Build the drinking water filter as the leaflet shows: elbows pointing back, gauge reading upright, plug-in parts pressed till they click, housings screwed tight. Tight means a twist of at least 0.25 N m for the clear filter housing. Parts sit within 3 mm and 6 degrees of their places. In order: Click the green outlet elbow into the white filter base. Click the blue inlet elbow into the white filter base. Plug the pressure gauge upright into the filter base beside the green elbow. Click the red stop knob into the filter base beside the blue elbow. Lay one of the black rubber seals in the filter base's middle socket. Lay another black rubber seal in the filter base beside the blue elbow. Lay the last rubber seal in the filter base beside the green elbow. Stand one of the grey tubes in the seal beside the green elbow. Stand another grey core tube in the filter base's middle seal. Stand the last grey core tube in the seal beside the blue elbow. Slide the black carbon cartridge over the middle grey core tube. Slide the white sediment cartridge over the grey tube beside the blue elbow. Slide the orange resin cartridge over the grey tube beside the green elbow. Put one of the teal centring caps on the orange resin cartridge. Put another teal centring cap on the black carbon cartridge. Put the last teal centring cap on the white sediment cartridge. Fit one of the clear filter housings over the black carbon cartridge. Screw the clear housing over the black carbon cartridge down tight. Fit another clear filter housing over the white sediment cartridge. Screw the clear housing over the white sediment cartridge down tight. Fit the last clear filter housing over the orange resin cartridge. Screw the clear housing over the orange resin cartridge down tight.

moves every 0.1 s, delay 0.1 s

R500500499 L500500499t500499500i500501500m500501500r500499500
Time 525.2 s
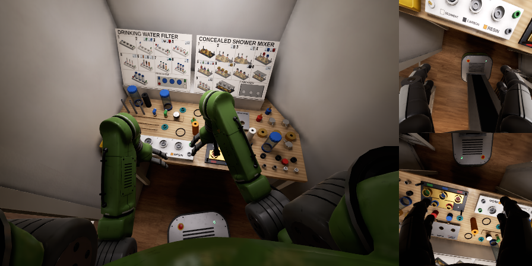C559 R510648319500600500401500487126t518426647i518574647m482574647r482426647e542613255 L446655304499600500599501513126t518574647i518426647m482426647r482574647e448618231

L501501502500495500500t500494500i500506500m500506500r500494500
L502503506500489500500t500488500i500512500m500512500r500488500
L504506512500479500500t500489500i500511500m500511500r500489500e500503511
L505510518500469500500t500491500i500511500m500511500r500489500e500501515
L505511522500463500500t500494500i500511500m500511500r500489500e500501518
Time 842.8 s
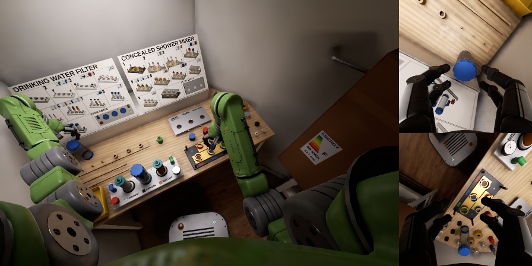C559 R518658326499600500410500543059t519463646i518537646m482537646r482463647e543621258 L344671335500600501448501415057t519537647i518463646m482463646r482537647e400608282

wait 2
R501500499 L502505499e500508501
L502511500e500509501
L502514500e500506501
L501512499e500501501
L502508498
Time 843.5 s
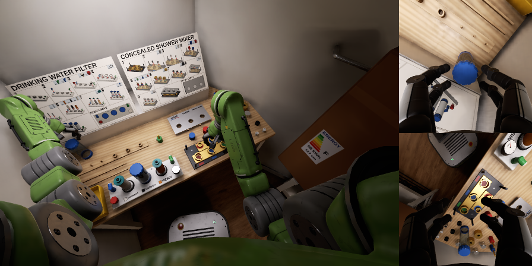C559 R518656326499600500410500543059t519463646i518537646m482537646r482463647e543619258 L344674336500600500448501415057t519537647i518463646m482463646r482537647e400609282

hold
hold
hold
hold
Lt500497500i500503500m500503500r500497500
Lt500491500i500508500m500508500r500492500
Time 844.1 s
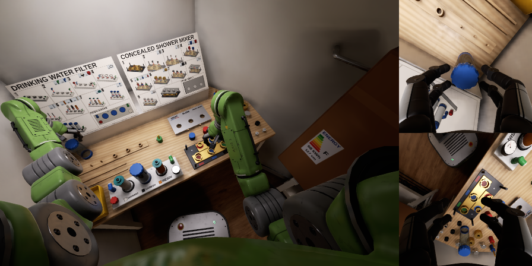C559 R518656326499600500410500543059t519463646i518537646m482537646r482463647e543619258 L344676335500600501448501415057t519536647i518464646m482463646r482537647e400609282

Lt500488500i500512500m500512500r500488500
Lt500489500i500512500m500512500r500488500
Lt500494498i500508498m500508498r500492498
Lt500487495i500519494m500520494r500481494
L501499499t500479492i500530488m500531488r500469488
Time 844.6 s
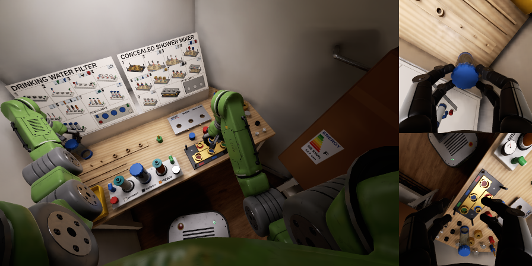C559 R518656326499600500410500543059t519463646i518537646m482537646r482463647e543619258 L344676335500600501448501415038t519527646i518472646m482472647r482528646e400609282

Lt499478491i500531487m500532487r500468487
L501497499t499479492i500530488
L501491499
L501483499r500470488
L501471499
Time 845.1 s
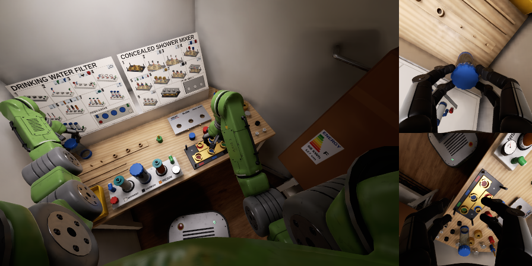C559 R518656326499600500410500543059t519463646i518537646m482537646r482463647e543619258 L344673335500600501448501415036t519526646i518473646m482472646r482527646e400608282

L503461500
L510456503500497500500
L521458505500494500500
L535464508499490500500
L545470511499487499500
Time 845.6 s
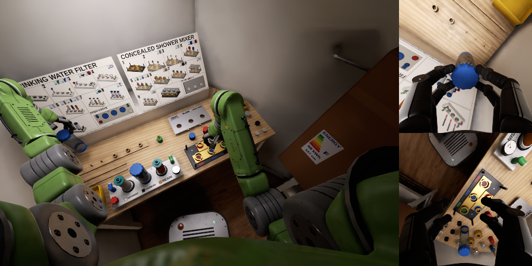C559 R518656326500600500410500543059t519463646i518537646m482537646r482463647e543619258 L352653338499600501455501411036t519526646i518473646m482472646r482527646e405605282

L550477513500485499500
L552481514500484499500
L552484514499483499500
L552485514499483499500
L553486513500484499500
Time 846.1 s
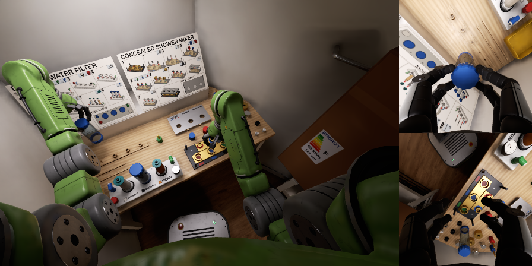C559 R518656326500600500410500543059t519463646i518537646m482537646r482463647e542619258 L378643345499600501483501402036t519526646i518473646m482472646r482527646e417606284

L554487513500484499500
L553487513500483499500
L552487514499483499500
L551486513499484499500
L551485513500484500500
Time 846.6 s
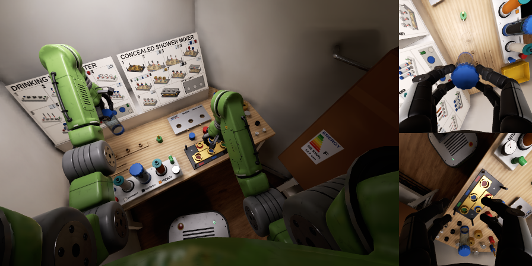C559 R518656326499600500410500543059t519463646i518537646m482537646r482463647e542619258 L405636353499600500513500401036t519526646i518473646m482472646r482527646e430601286

L550485513501484500500
L551487514500484499500
L551488514500484499500
L549488515500484500500
L543488512500486500500
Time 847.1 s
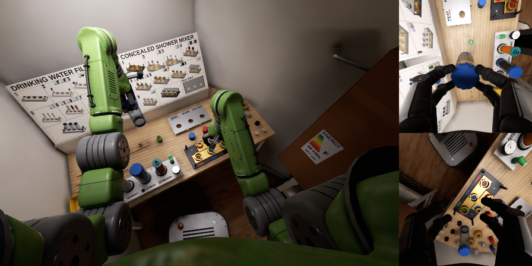C559 R518656326499600500410500543059t519463646i518537646m482537646r482463647e542619258 L431630361499600500541501409036t519525646i518473646m482472646r482527646e441595290

L536488509501488499500
L526490506501491499500
L516493503501495499500
L507497500500498500500
L502498499500499500500
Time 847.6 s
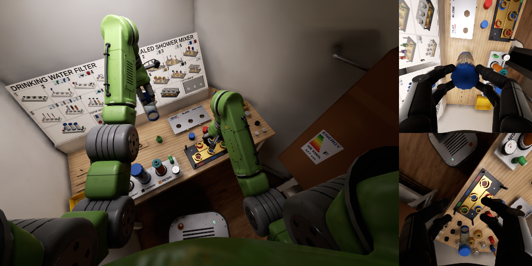C559 R518656326499600500410500543059t519463646i518537646m482537646r482463647e542619258 L443626365499600500554501416036t519525646i518473646m482472646r482527646e446591293

Le499484494
hold
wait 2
L500500498
L499500498
hold
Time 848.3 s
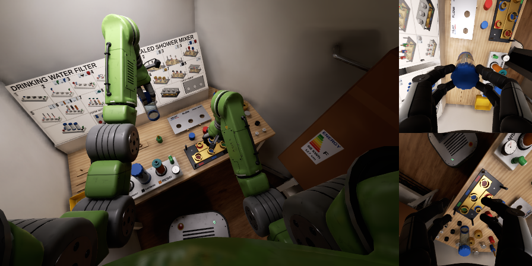C559 R518656326499600500410500543059t519463646i518537646m482537646r482463647e542619258 L443626365499600500554501416036t519525646i518473646m482472646r482527646e446591293

hold
hold
B498499503
B494496513
B487491528
B480487543
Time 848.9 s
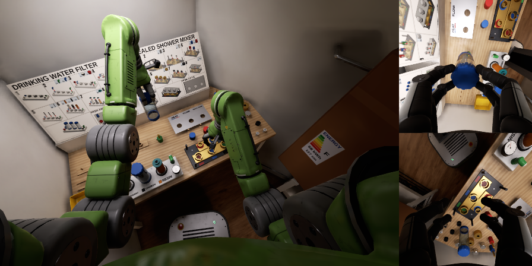C559 R518656326499600499410500543059t519463646i518537646m482537646r482463647e543619256 L443627364499600500554500416036t519525646i518473646m482472646r482527646e446591290

B475483555
B471479565
B467477571
B466476574
B467476574
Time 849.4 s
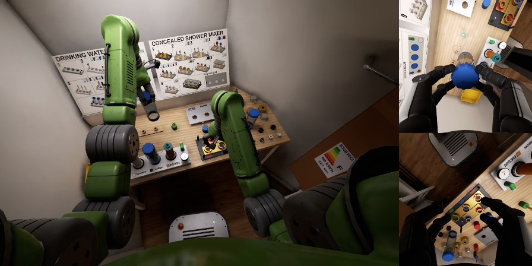C559 R518656326499600500410500543059t519463646i518537646m482537646r482463647e543619258 L443626364499600500554501416036t519525646i518473646m482472646r482527646e446591290

B468477571
B471479565
B475482555
B481487543
B487492528
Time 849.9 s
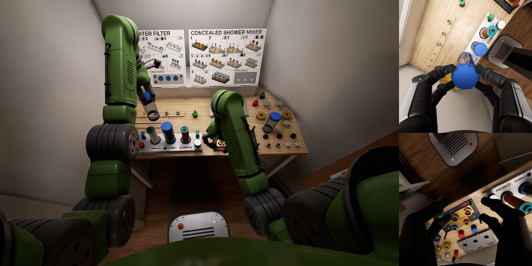C559 R518656327499600500410499543059t519463646i518537646m482537646r482463647e542619259 L443626365499600500554501416036t519525646i518473646m482472646r482527646e445591293

B494496514
hold
hold
hold
hold
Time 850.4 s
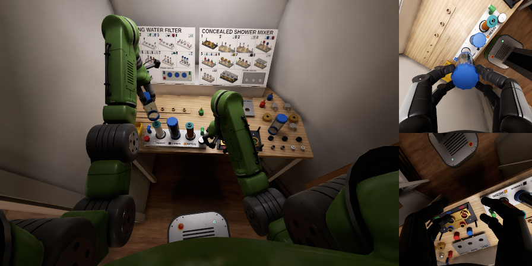C559 R518656326499600500410500543059t519463646i518537646m482537646r482463647e542619258 L443627365499600500554500416036t519525646i518473646m482472646r482527646e446591293

hold
hold
hold
hold
Lt499480493i501530489m501532487r501470488
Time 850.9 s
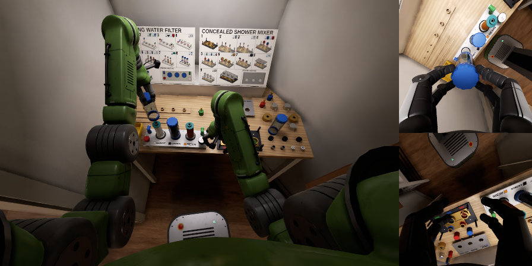C559 R518656326499600500410499543059t519463646i518537646m482537646r482463647e542619258 L443626365499600500554501416036t519525646i518473646m482472646r482527646e446591293

hold
L500500498
L500502495500499500500
L500508495
L500516497e499512496
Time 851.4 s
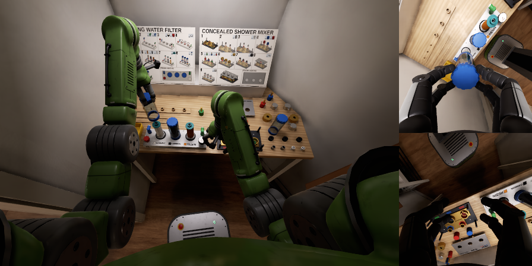C559 R518656326499600500410500543059t519463646i518537646m482537646r482463647e542619258 L443627364499600500555501416036t519526646i518474646m482473646r482527646e446593292

L500521499e499513497
L500517499501500499500e499511497
L500511499i501529489m501532487r501470488
Li501529489m501532487r501470488
Li501529489m501532487r501470488
